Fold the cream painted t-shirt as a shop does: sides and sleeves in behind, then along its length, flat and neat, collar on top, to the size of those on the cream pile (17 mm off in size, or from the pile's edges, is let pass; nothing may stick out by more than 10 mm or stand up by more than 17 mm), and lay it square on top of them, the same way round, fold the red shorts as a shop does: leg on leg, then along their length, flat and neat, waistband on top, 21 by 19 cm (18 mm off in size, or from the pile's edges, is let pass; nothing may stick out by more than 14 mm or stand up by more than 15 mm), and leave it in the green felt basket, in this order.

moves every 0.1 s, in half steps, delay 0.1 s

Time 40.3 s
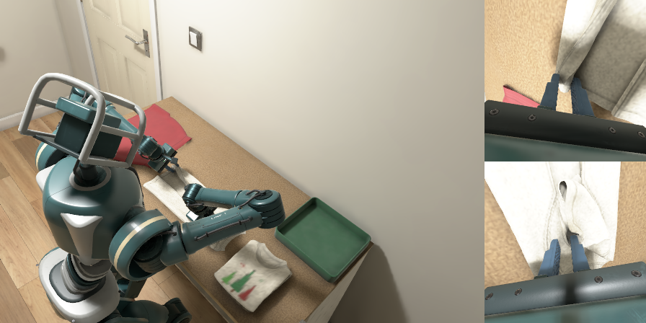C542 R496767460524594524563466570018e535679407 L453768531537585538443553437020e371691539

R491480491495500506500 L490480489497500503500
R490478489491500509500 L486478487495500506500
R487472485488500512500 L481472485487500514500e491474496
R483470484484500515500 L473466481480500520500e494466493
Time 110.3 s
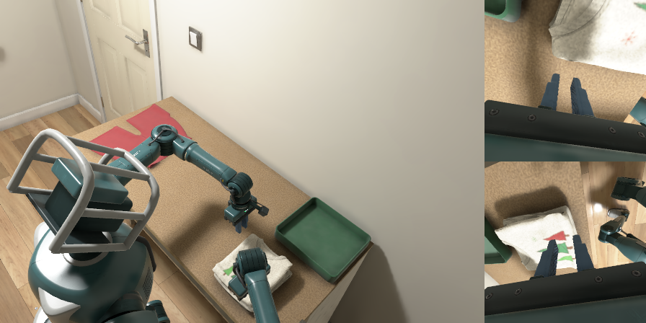C542 R528737380506598520429518432025e539692296 L524753446510600500433506426020e455692484

L503534503
L503532503
L504530502
L500526500
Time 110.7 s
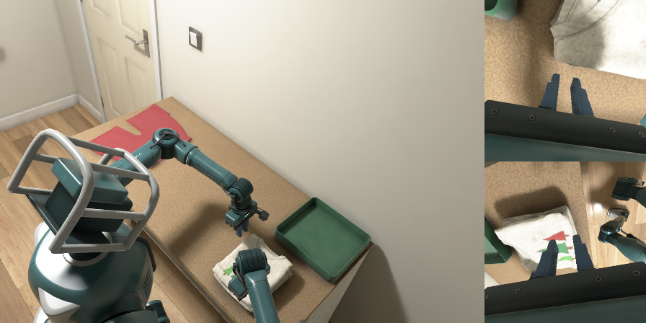C542 R528738380506598520429518432025e539692296 L525760447510600500433507426020e455695484

L500516500
L500504500
hold
hold
L504500495
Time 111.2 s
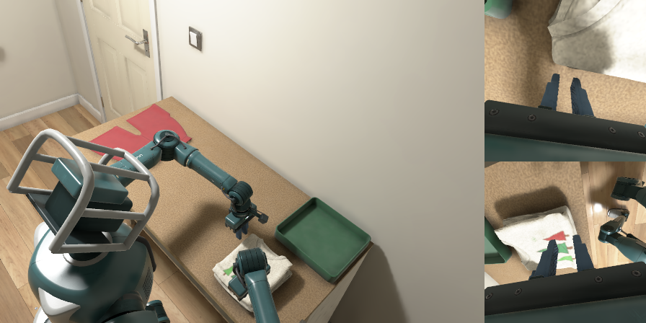C542 R528738380506598520429518432025e539692296 L525763447510600500433507426020e456697484

L511500490
L516500485
L516500485
L513500486
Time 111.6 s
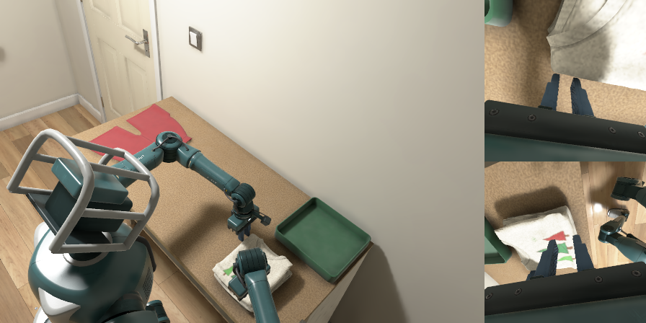C542 R528738380506598520429518432025e539692296 L527763445510600500433507426020e458697482

L512500488
hold
hold
hold
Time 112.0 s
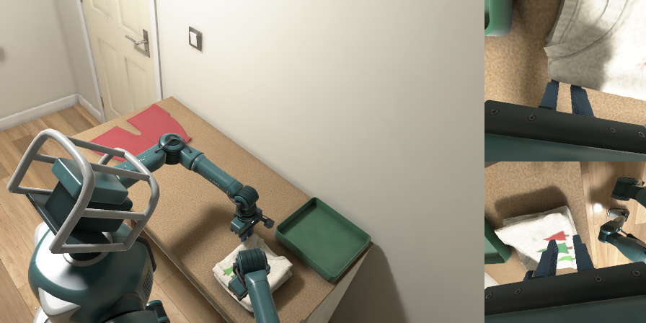C542 R528738380506598520429518432025e539692296 L529763443510600500433507426020e460697480

hold
L491496509
L482490516
L474484519500498500500
L467478516501498503500
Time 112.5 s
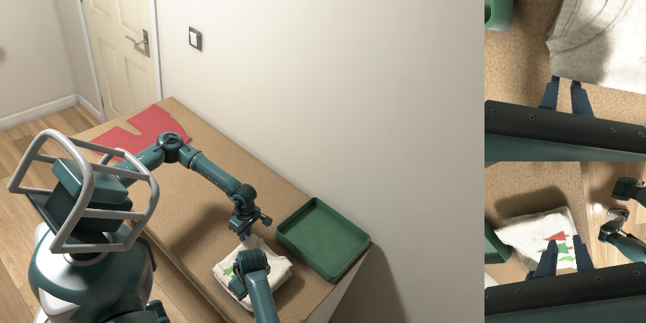C542 R528738380506598520429518432025e539692296 L527762444510599500433507426020e458697482

L456462511500496504500
L446450504500496504500
L438444501499496506500
L435444499499494506500
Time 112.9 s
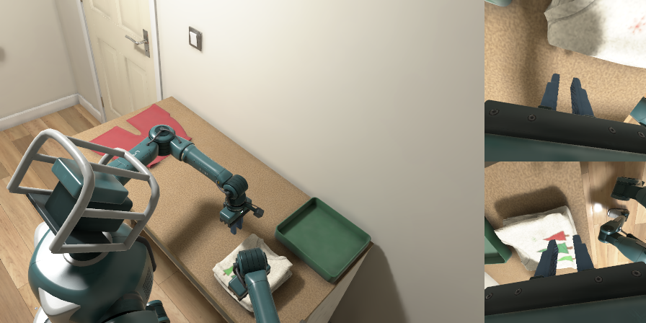C542 R528738380506598520429518432025e539692296 L518755446508600500435506424020e451693487

L432448500499496506500
L430456504499498506500
L434464505499500506500
L436468506501500507500e457478513
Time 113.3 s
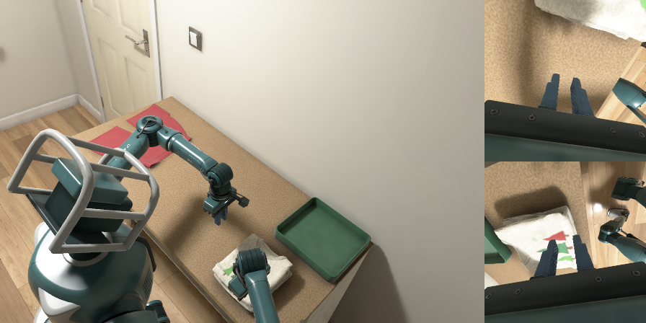C542 R528738380506598520429518432025e539692296 L501742447504600500437503422020e438687492

L440472506501500507500
L452478505
L472490505
L490498502499500502500
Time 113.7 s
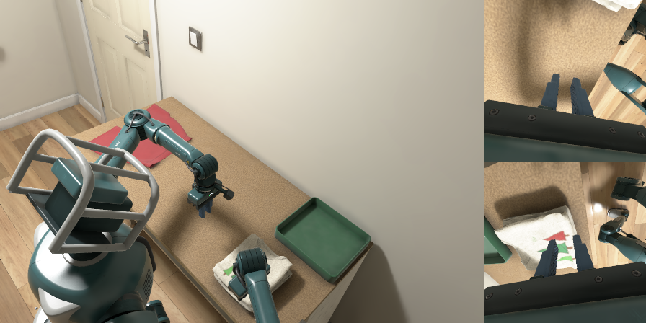C542 R528738380506598520429518432025e539692296 L491737447501600500437501422020e432685494

hold
hold
hold
B500502501
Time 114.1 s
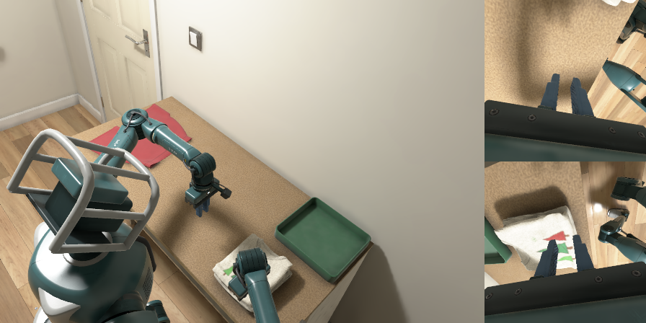C542 R528738380506598520429518432025e539692296 L489737448500600500437500422020e431685494

B500504501
L500500500 B499506501
B499507501
B499509502
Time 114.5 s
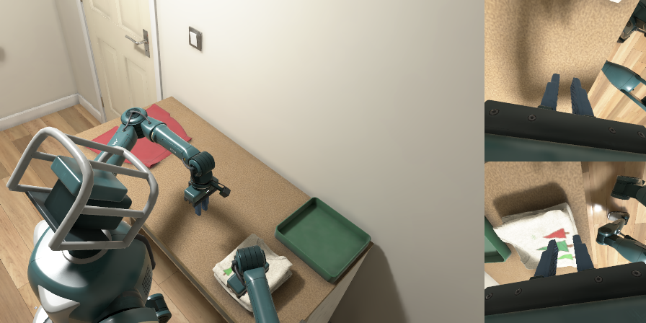C542 R527738382506598520429518431025e539692297 L488737449500600500437500422020e430685495

B499512502
B499514502
B499515503
B498517504
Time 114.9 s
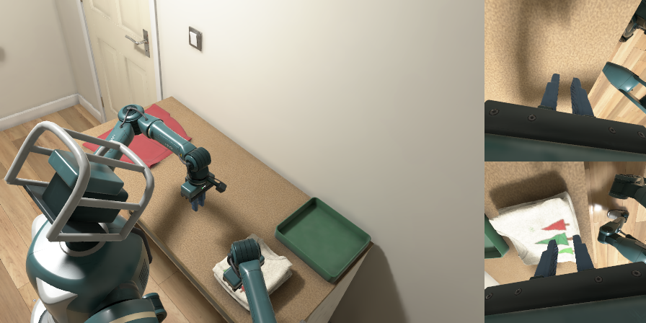C542 R524738387505598520430518431025e536692302 L485737454500600500438500422020e426685499

B498519504
B498520503
B498522504
B497523504
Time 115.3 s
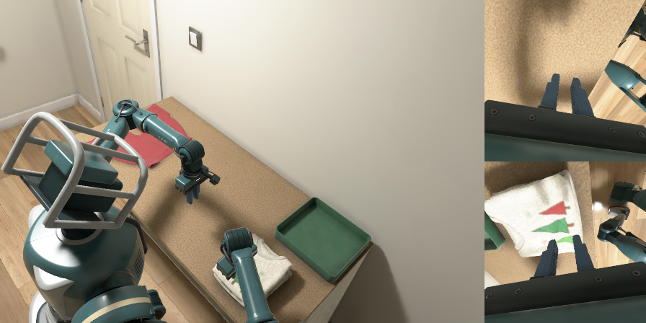C542 R519738395505598520431518430025e533692310 L479737462500600500438500421020e420685506

B497525505
B497527505
B497529505
B497530505
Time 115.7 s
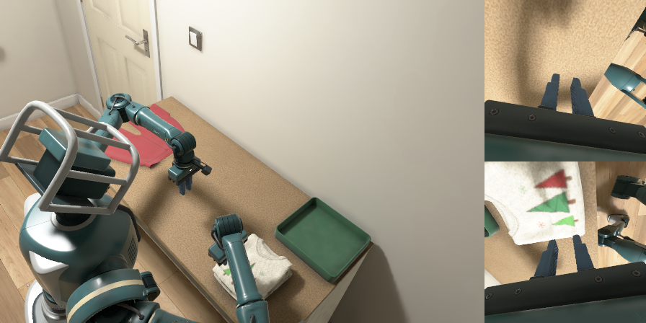C542 R512738406505598520432518429025e527692321 L471737472500600500440500420020e412685515

B497530506
B496531506
B496533506
B496535507
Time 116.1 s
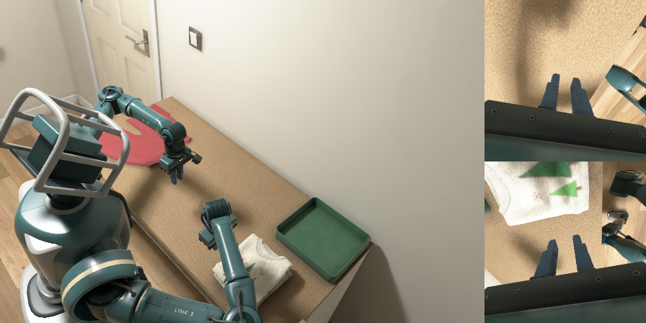C542 R504738419505598520433518428025e520692334 L462737484500600500441500419020e402685526

B496536507
B496536507
B496537507
B496538507
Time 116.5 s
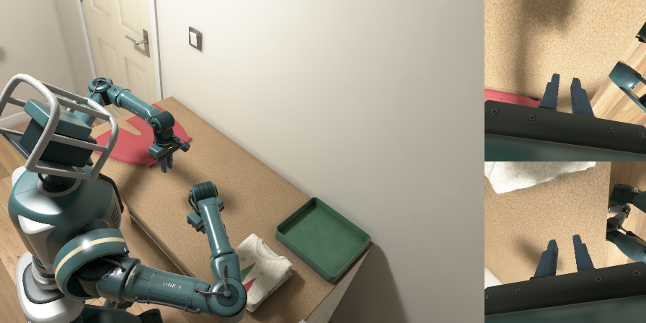C542 R493738434504598520435518427025e512692349 L450737498500600500443500418020e390685539

B496539507
B496539507
B496539507
B496539507
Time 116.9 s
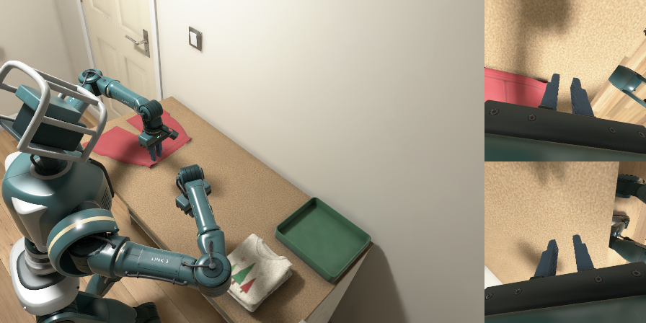C542 R482738450504598520436518425025e503692365 L438737513500600500445500417020e377685552

B496540508
B495541508
B495540508
B496540507
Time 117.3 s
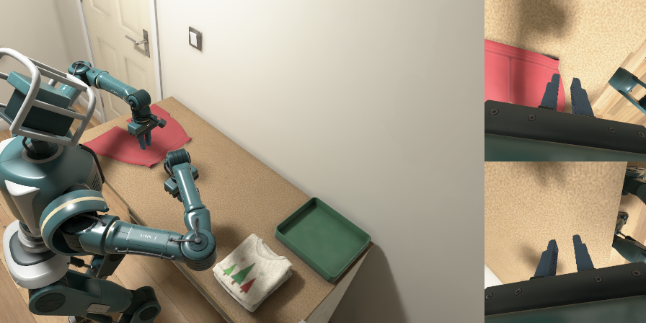C542 R470738466503598520438518424025e493692381 L424737528500600500447500415020e363685566

B496540507
B496541507
B495540508
B496540508
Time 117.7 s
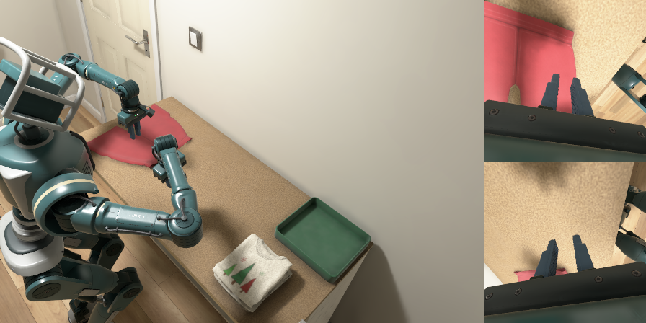C542 R458738482503598520440518422025e483692398 L411737543500600500448500414020e348685579

B496539507
B496538507
B496538507
B496537507
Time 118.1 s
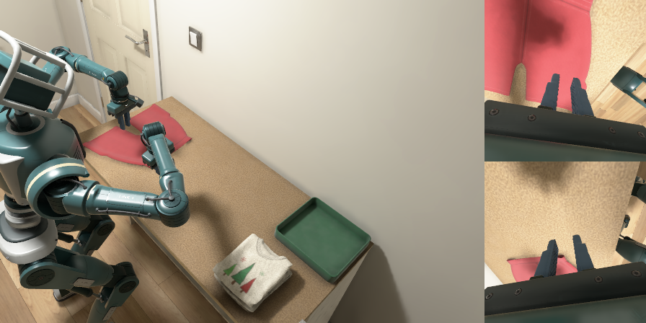C542 R446738497502598521441518421025e473692413 L397737557500600500450500413020e334685591

B496536507
B496535507
B496535506
B496533506
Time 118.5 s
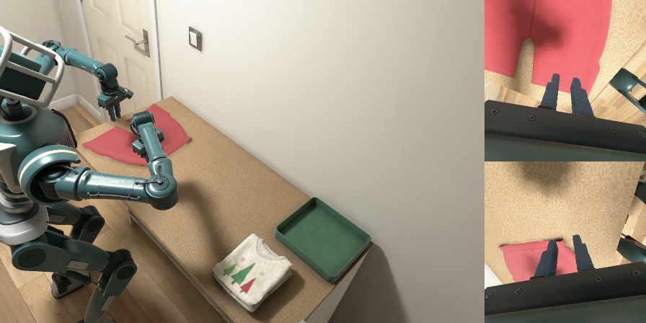C542 R434738510502598521443518420025e463692428 L384737569500600500452500412020e320685603

B497532506
B497531506
B497530506
B497528505
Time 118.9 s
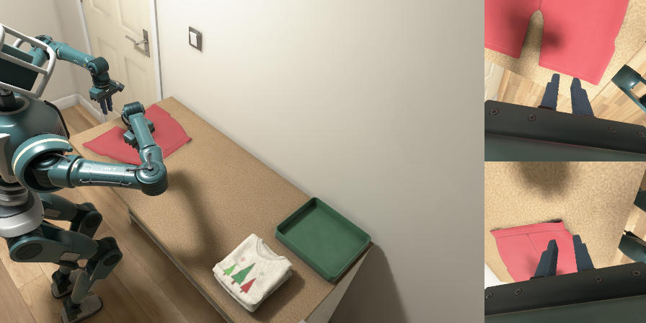C542 R424738522502598521445518419025e453692440 L373737580500600500454500411020e308685613

B497526505
B497525505
B497524504
B498522504
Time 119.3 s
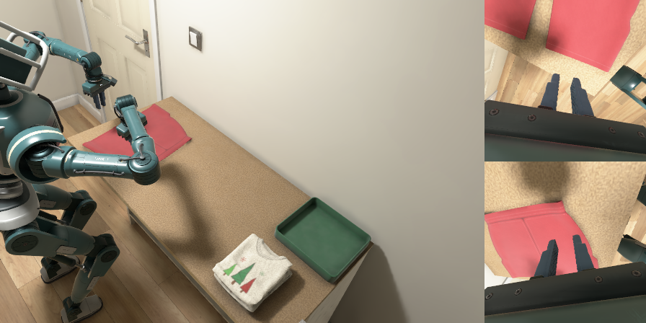C542 R415738532501598521446518418025e446692451 L363737589500600500455500411020e297685621

B498521504
B498519504
B498517503
B498515503
